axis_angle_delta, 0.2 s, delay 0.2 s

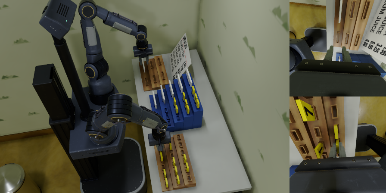R 346 -265 47, -1 0 -100, -100 1 1, 7. L 344 268 183, 0 0 -100, 100 0 0, 28. Base. Camera 267 -1039 1370, 3 66 -75, 99 -13 -8

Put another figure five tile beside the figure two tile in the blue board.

right position: 1.3 1.3 4.7; rotation: -0.02 -0.32 0.95 0.2; gripper: 0.0
left position: 0.0 0.0 0.0
base: 0.0 0.0 0.0
